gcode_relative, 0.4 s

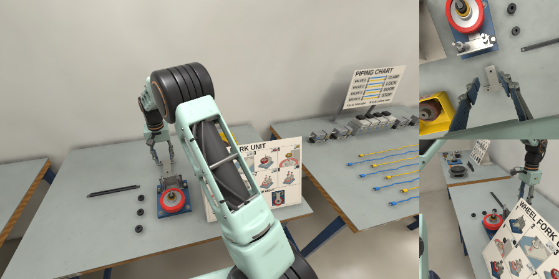R 579 197 125, -2 -1 -100, 0 100 -1, 55. Base. Camera 2 116 715, 73 -17 -66, -23 -97 0

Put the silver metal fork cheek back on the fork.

G91 G1 X37.5 Y3.8 Z-57.6
